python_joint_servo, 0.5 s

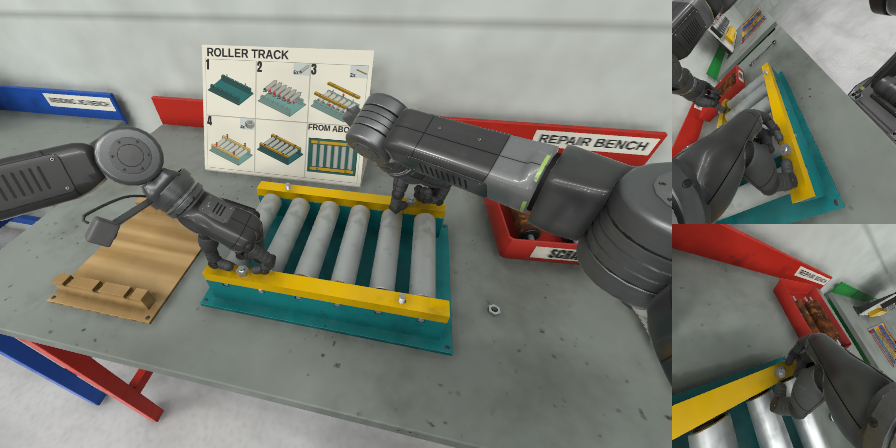R joints 102 1 -94 61 60 -101 108, 627 -23 68, 0 0 -100, 63 -77 0, 18, tips 17 24 106, 17 69 107, 7 44 69, -10 41 60, -22 40 54. L joints 116 68 -109 110 125 -61 -56, 423 235 69, 0 -1 -100, -6 100 -1, 17, tips 17 -24 106, 18 -69 108, 6 -44 69, -10 -42 61, -21 -39 55. Torso joints 191. Base. Camera 155 20 469, 70 16 -70, 20 -98 -3
right.servo_j([1.782, 0.012, -1.643, 1.071, 1.049, -1.761, 1.889])
right.gripper.move(0.018)
right.move_thumb(0.017, 0.024, 0.106)
right.move_index(0.017, 0.069, 0.107)
right.move_middle(0.007, 0.044, 0.069)
right.move_ring(-0.010, 0.041, 0.060)
right.move_little(-0.022, 0.040, 0.054)
left.servo_j([2.028, 1.195, -1.910, 1.924, 2.182, -1.058, -0.972])
left.gripper.move(0.017)
left.move_thumb(0.017, -0.024, 0.106)
left.move_index(0.018, -0.069, 0.108)
left.move_middle(0.006, -0.044, 0.069)
left.move_ring(-0.010, -0.042, 0.061)
left.move_little(-0.021, -0.039, 0.055)
torso.move(0.191)
base.move(0.000, 0.000, 0.000)

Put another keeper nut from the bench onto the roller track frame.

right.servo_j([1.813, 0.006, -1.620, 1.056, 1.060, -1.786, 1.861])
right.move_middle(0.007, 0.044, 0.074)
right.move_ring(-0.010, 0.040, 0.066)
right.move_little(-0.021, 0.040, 0.060)
left.servo_j([2.060, 1.191, -1.876, 1.914, 2.202, -1.109, -0.944])
left.gripper.move(0.018)
left.move_thumb(0.016, -0.024, 0.106)
left.move_index(0.018, -0.069, 0.107)
left.move_middle(0.006, -0.044, 0.074)
left.move_ring(-0.010, -0.041, 0.065)
left.move_little(-0.022, -0.039, 0.058)
